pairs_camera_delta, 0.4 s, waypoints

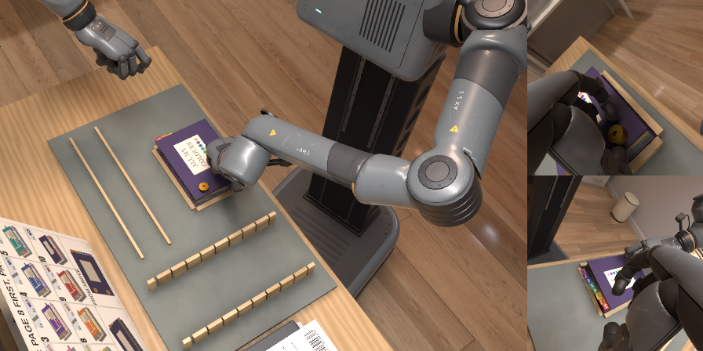R -289 -215 1227, -6 56 83, 93 33 -15, 18, tips 17 22 108, 26 70 109, 6 44 75, -13 40 66. L -71 -3 1258, -7 54 84, 38 79 -48, 18, tips 18 -22 107, 26 -70 109, 6 -43 74, -13 -40 67. Camera 1091, 6 -56 -83

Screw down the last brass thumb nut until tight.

R: position x=+0 y=+0 z=+0 grip=-1 thumb thumb_x=+0 thumb_y=+0 thumb_z=+0 index index_x=+0 index_y=+0 index_z=+0 middle middle_x=+0 middle_y=+0 middle_z=+0 ring ring_x=+0 ring_y=+0 ring_z=+0 | L: position x=+1 y=+1 z=+0 rotation rx=+1.8 ry=-15.7 rz=-22.8 grip=+1 thumb thumb_x=+0 thumb_y=+0 thumb_z=+0 index index_x=+0 index_y=+0 index_z=+0 middle middle_x=+0 middle_y=+0 middle_z=+0 ring ring_x=+0 ring_y=+0 ring_z=+0
